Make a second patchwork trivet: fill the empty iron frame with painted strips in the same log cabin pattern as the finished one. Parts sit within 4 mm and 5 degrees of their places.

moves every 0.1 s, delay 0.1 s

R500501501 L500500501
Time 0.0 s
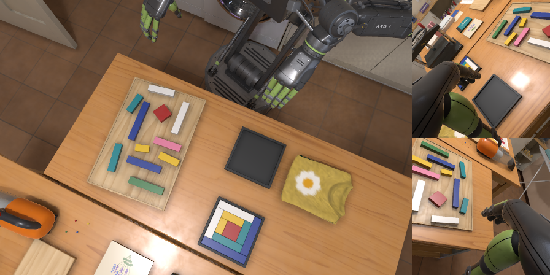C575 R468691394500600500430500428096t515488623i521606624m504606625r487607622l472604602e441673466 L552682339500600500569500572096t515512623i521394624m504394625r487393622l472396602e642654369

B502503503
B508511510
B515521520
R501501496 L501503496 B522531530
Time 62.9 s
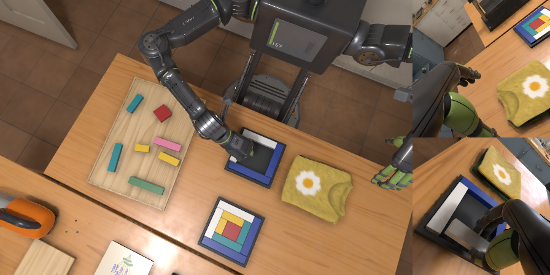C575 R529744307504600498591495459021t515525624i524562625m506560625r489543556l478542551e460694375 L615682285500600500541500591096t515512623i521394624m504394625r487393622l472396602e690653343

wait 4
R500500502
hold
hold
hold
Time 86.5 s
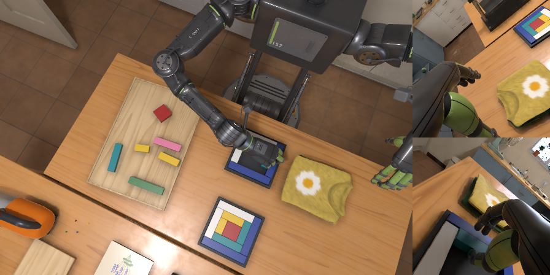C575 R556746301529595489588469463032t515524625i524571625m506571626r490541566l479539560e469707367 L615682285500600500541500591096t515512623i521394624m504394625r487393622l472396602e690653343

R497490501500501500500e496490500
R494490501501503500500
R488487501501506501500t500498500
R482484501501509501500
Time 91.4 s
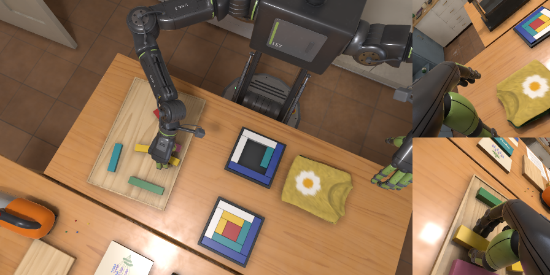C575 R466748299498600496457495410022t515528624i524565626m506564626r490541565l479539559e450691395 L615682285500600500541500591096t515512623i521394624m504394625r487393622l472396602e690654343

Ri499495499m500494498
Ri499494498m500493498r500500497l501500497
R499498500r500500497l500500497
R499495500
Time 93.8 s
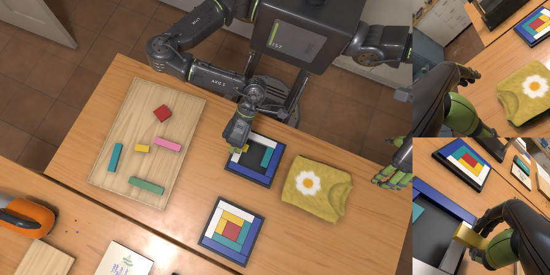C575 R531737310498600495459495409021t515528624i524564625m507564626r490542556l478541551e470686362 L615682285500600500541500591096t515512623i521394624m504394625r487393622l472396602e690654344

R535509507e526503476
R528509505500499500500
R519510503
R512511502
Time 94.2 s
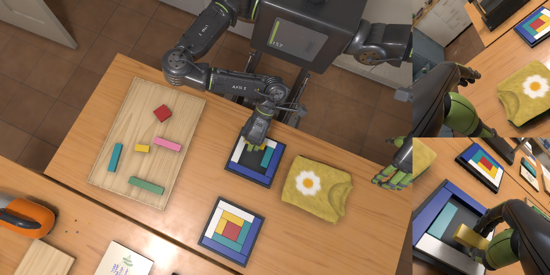C575 R544741313498600495459495409021t515528624i524564625m507564626r490542556l478541551e480688354 L615682285500600500541500591096t515512623i521394624m504394625r487393622l472396602e690653343

R505508501
R501506500
hold
hold
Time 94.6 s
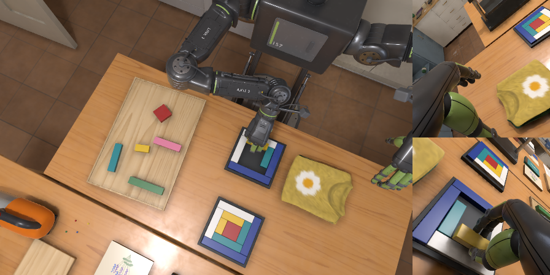C575 R545743312498600496459495409021t515528624i524564625m507564626r490542556l478541551e482690353 L615682285500600500541500591096t515512623i521394624m504394625r487393622l472396602e690653343

hold
R499501499501500502500
R498501497502499504500
R499502497502499505500
R500503499502500505500
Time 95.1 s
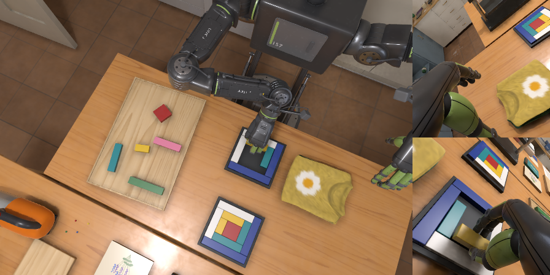C575 R545744311493600498460495408021t515528624i524564625m507564626r490542556l478541551e483689352 L615682285500600500541500591096t515512623i521394624m504394625r487393622l472396602e690653343

R500503500502500504500
R500503500
R500503500500500501500
R501502500
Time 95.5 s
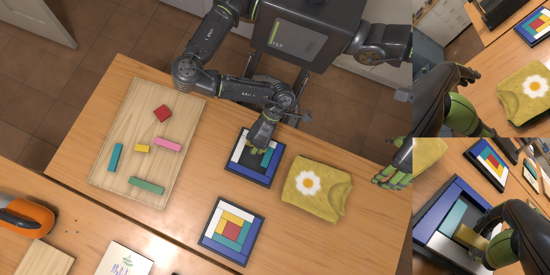C575 R545745311489599499461495408021t515528624i524564625m507564626r490542556l478541551e486689351 L615682285500600500541500591096t515512623i521394624m504394625r487393622l472396602e690653343

R502501500
R502500499
R502500499
R502501500
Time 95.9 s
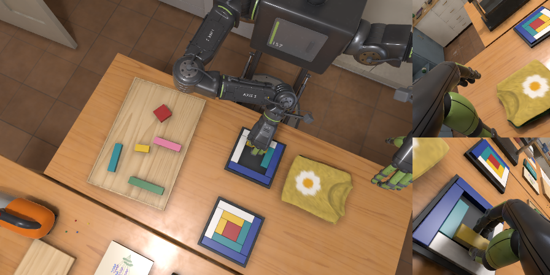C575 R546745310488599499460495408021t515528624i524564625m507564626r490542556l478541551e487689350 L615682285500600500541500591096t515512623i521394624m504394625r487393622l472396602e690653343

hold
hold
hold
R499500502500499499500
R499501502
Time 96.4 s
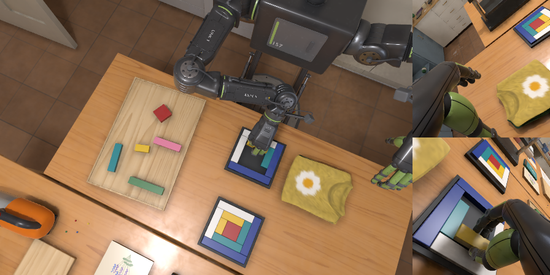C575 R546745311489599499461495408021t515528624i524564625m507564626r490542556l478541551e486689350 L615682285500600500541500591096t515512623i521394624m504394625r487393622l472396602e690653343

R498502503499500497500
R498502503498500495500
R498502502497500495500
R498502502497500496500e492500505
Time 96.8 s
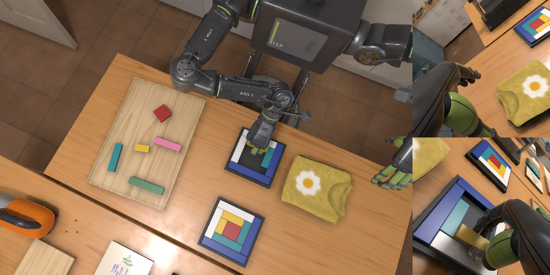C575 R546746311495600497461495408021t515528624i524564625m507564626r490542556l478541551e483690352 L615682285500600500541500591096t515512623i521394624m504394625r487393622l472396602e690653343

R499501502499500497500
R500501502500500498500
hold
hold
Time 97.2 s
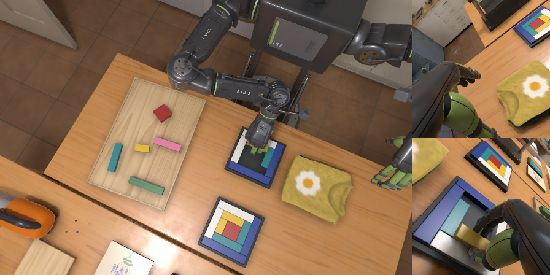C575 R546746312498600496461495408021t515528624i524564626m507564626r490542556l478541551e482690353 L615682285500600500541500591096t515512623i521394624m504394625r487393622l472396602e690653343

hold
R499500502
hold
hold
hold
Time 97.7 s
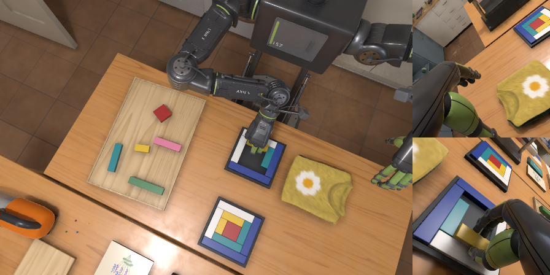C575 R546746312498600496461495408021t515528624i524564626m507564626r490542556l478541551e482690353 L615682285500600500541500591096t515512623i521394624m504394625r487393622l472396602e690653343

hold
hold
R499501501
hold
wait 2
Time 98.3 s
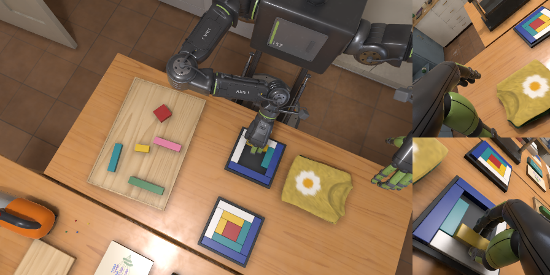C575 R546746312498600496461495408021t515528624i524564626m507564626r490542556l478541551e482690353 L615682285500600500541500591096t515512623i521394624m504394625r487393622l472396602e690653343

Rt500506499i500497500m499496499
Rt500499500i500499500m500499500
Rt500498500i500502500m500502500
Rt500496500i500504500m500504500
Rt500495499i500506499m500507499r500499502l500499501
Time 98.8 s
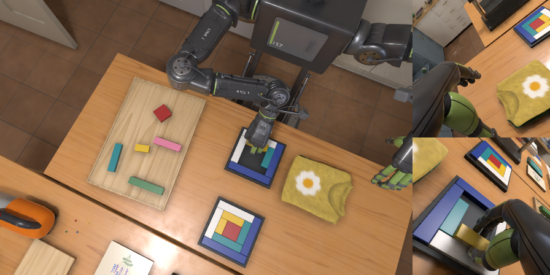C575 R546746312498600496461495408024t515526625i524566626m507566626r490542556l478541551e482690353 L615682285500600500541500591096t515512623i521394624m504394625r487393622l472396602e690653343

Rt500495499l501498505
Rt500498500m500503500r500499506l500499504
Rr500499504l500499503
Rm500499500l500500502
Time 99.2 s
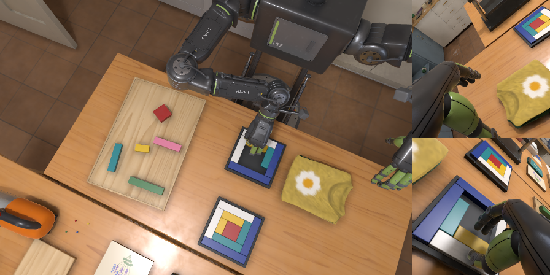C575 R546746312498600496461495408035t515522624i524571625m506572626r490541561l478540555e482690353 L615682285500600500541500591096t515512623i521394624m504394625r487393622l472396602e690653343

Rt500501500i499499500r500500502
Rr500500502l501500502
Rr500500502
Rr500500502l500500502
R499500501r500500502l500500502
R499498502
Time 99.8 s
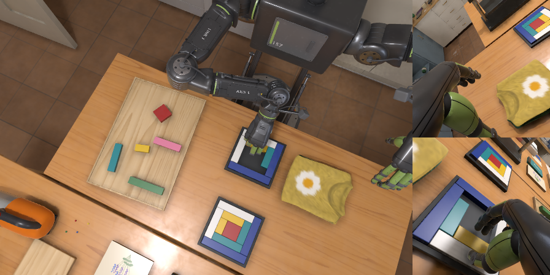C575 R545746312498600496461495408033t515523624i523570625m506571626r490540565l479539559e482690353 L615682285500600500541500591096t515512623i521394624m504394625r487393622l472396602e690653343

R499494502
R500491501
R499490501
R497491501499501500500
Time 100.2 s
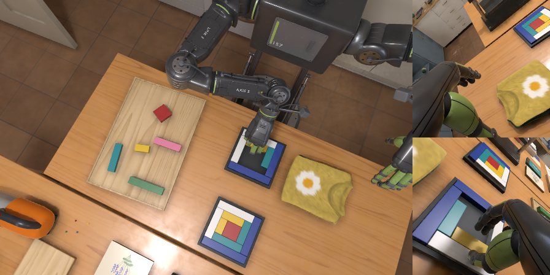C575 R545742312498600496461495408033t515523624i523570625m506571626r490540566l479539559e481688353 L615682285500600500541500591096t515512623i521394624m504394625r487393622l472396602e690653343

R492491500499503500500
R486489499500504500500
R481489499500505500500
R475491498500507500500
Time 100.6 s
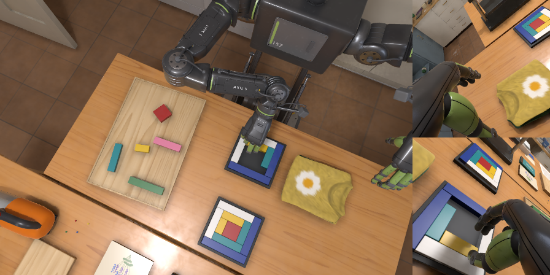C575 R540737312498600495456495411033t515523624i523570625m506571626r490540566l479539559e478686356 L615682285500600500541500591096t515512623i521394624m504394625r487393622l472396602e690653343

R469493497500509500500
R464496497500511500500e484495515
R461500497500512500500
R459501497500513500500
